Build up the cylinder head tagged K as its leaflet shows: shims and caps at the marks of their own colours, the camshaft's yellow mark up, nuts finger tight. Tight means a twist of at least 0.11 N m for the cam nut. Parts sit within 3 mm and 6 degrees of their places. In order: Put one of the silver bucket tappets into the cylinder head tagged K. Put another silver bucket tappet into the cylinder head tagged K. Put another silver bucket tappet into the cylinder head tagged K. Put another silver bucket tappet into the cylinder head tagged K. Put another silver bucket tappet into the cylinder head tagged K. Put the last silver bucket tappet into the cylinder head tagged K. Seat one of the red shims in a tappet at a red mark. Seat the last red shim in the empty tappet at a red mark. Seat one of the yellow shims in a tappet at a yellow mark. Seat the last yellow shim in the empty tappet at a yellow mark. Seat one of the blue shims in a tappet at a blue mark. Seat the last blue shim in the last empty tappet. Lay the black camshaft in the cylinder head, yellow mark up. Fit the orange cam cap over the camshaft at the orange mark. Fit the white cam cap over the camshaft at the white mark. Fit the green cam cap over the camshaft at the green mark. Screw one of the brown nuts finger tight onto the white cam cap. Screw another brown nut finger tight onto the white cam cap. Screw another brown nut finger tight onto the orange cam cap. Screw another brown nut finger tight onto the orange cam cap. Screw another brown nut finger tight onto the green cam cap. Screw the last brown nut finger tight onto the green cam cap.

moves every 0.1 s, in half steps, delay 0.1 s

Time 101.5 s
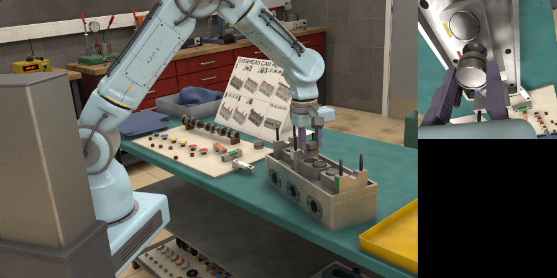C518 R550596510499600500406500466034e491495486

R502510501
R500510500
R500510500
R500510500
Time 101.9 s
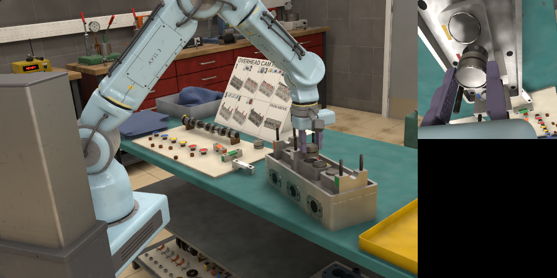C518 R550599511500600500406500466034e492496486

R502510501
R502510501500498497500
R500510500
R498512499500500500500
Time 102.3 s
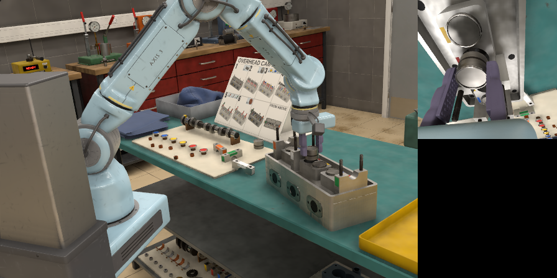C518 R550601511501600500406501465034e493497487

R500512500
R502510501
R500508500
R501510498
